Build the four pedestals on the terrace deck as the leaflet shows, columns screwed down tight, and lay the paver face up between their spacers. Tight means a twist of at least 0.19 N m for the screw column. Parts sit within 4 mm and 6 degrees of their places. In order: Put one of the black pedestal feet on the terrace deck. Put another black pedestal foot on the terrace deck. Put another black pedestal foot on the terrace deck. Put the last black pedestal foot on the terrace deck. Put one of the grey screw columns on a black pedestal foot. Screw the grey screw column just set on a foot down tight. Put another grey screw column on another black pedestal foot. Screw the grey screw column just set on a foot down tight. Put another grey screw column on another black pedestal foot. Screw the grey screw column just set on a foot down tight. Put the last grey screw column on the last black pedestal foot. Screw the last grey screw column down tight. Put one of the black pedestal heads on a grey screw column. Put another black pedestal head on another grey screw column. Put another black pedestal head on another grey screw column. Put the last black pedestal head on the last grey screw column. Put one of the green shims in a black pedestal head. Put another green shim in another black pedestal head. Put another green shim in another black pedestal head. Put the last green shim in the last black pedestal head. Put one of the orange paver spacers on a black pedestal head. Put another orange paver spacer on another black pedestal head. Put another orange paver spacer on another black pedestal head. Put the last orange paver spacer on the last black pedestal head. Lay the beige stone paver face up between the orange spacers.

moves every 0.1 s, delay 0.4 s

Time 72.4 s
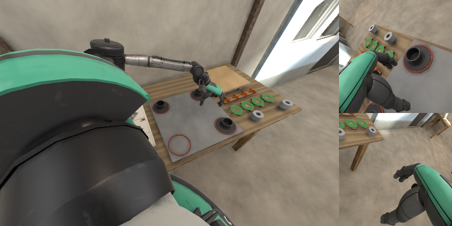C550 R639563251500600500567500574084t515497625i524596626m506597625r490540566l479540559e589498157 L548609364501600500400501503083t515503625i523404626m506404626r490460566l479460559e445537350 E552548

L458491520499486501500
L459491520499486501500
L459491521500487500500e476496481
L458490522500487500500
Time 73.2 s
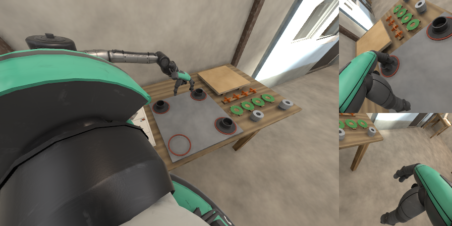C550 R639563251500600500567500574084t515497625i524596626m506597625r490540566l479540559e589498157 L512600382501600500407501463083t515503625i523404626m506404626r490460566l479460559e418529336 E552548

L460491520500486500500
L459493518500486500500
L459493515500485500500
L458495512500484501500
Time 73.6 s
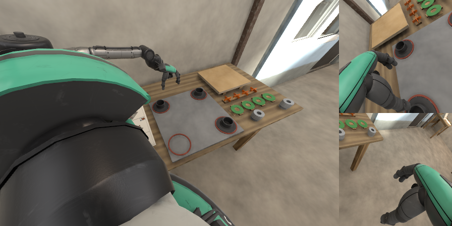C550 R638562251500600500567500574084t515497625i524596626m506597625r490540566l479540559e588498157 L494595391500600500417500444083t515503625i523404626m506404626r490460566l479460559e410526328 E552548

L457496510500484501500
L456496509500483500500e490498482
L455498506500482500500
L455502502500482500500
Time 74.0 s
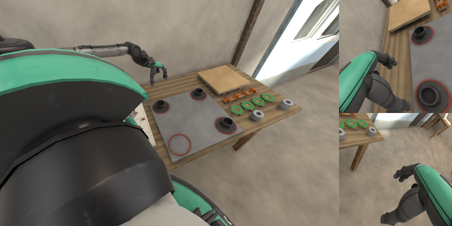C550 R639563251500600500567500574084t515497625i524596626m506597625r490540566l479540559e589498157 L477592399501600500431500428083t515503625i523404626m506404626r490460566l479460559e405525321 E552548

L455503501500482500500
L455504500500482501500
L454504501500482501500e494497485
L454504502500481500500
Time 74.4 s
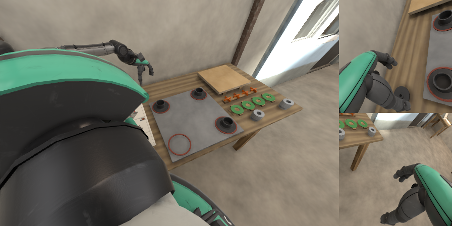C550 R638562251500600500567500574084t515497625i524596626m506597625r490540566l479540559e588498157 L458590403500600500451500413083t515503625i523404626m506404626r490460566l479460559e400523313 E552548

L454504502500481500500
L455504501500482501500
L455503501500482501500e497500493
L455502501500481501500
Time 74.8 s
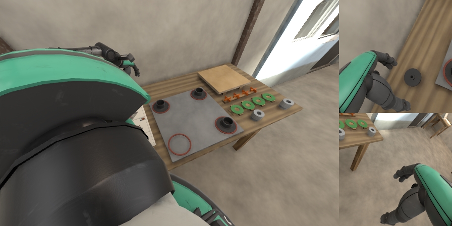C550 R638562251500600500567500574084t515497625i524596626m506597625r490540566l479540559e588498157 L439592403500600500476500403083t515503625i523404626m506404626r490460566l479460559e397521306 E552548

L455501501500481500500
L455503499500482500500
L456503499500482500500
L456503500500481501500
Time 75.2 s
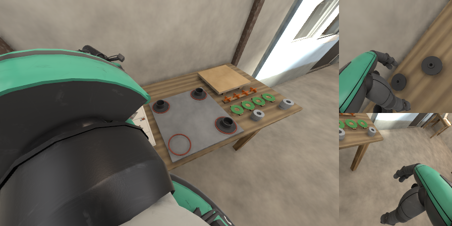C550 R639562251500600500567500574084t515497625i524596626m506597625r490540566l479540559e588498157 L419594404500600500504500400083t515503625i523404626m506404626r490460566l479460559e396520302 E552548

L456503501500481501500
L456503500500481501500e501505505
L457505500500483500500
L459510501500485500500
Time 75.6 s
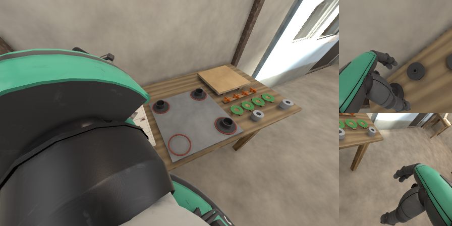C550 R639563251500600500567500574084t515497625i524596626m506597625r490540566l479540559e589498157 L400596404501600500531500405083t515503625i523404626m506404626r490460566l479460559e395520301 E552548

L465516502500488501500
L473521502500491501500
L480522503500494501500
L486518503500496501500
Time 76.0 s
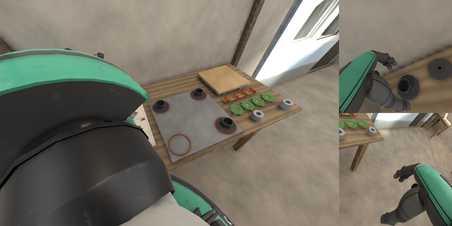C550 R639563251500600500567500574084t515497625i524596626m506597625r490540566l479540559e589498157 L381597405501600500556500417083t515503625i523404626m506404626r490460566l479460559e396522303 E552548

L490513501
L494508501501498500500
L497505501
hold
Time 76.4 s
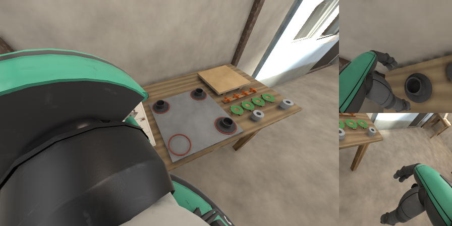C550 R639563251500600500567500574084t515497625i524596626m506597625r490540566l479540559e589498157 L369605406500600500567499426083t515503625i523404626m506404626r490460566l479460559e398526309 E552548

hold
hold
L500502499
L500505499
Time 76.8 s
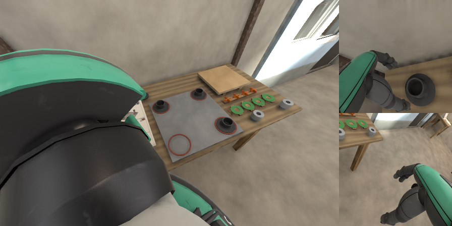C550 R639563251500600500567500574084t515497625i524596626m506597625r490540566l479540559e589498157 L366610406500600500569500428083t515503625i523404626m506404626r490460566l479460559e399528311 E552548

L500509500
L500514501
L499520501
L499524501
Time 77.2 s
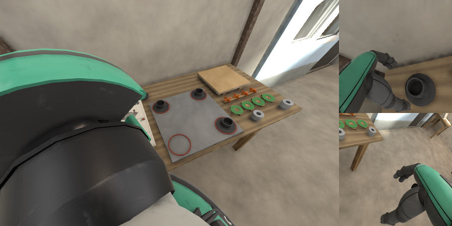C550 R639563251500600500567500574084t515497625i524596626m506597625r490540566l479540559e589498157 L365611406500600500569500428083t515503625i523404626m506404626r490460566l479460559e399528312 E552548

L499525500
L500524500
L500520500
L500516500
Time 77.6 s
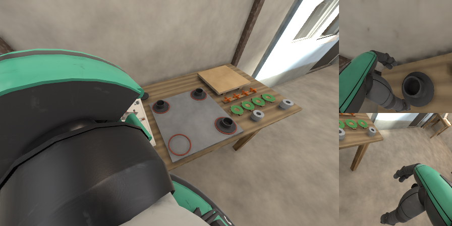C550 R639563251500600500567500574084t515497625i524596626m506597625r490540566l479540559e589498157 L365618406500600500569500428083t515503625i523404626m506404626r490460566l479460559e400531314 E552548

L501511500
L500506500
L500502500
hold
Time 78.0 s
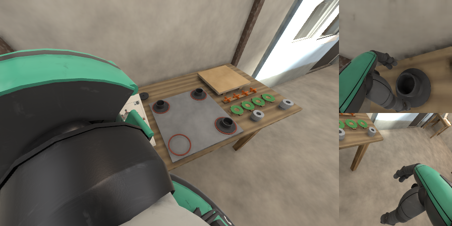C550 R639563251500600500567500574084t515497625i524596626m506597625r490540566l479540559e589498157 L365627406500600500569500428083t515503625i523404626m506404626r490460566l479460559e403535318 E552548

L500500500
hold
hold
L500502500
L500505500
